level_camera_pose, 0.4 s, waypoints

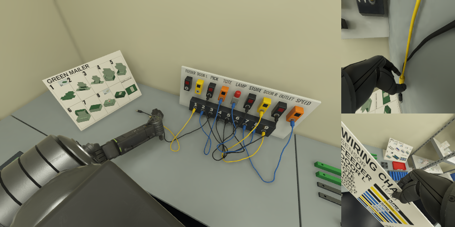R 719 136 -328, -18 98 -6, 92 19 35, 0, tips 13 33 104, 18 43 105, 3 43 104, -11 40 102, -23 42 91. L -104 675 557, -58 67 46, -60 3 -80, 14, tips 12 -21 104, 13 -57 106, 6 -37 62, -8 -34 55, -18 -33 50. Base. Head 37 49. Camera 1539, 0 75 66, 100 0 0
R680534168482598494592519535000t500500500i500500500m500500500r500500500l500500500 L474669389442567546440503420014t500500500i500500500m500500500r500500500l500500500 B500500500 E500500

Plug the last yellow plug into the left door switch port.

Rt502530484i497478487m500495498r501494497
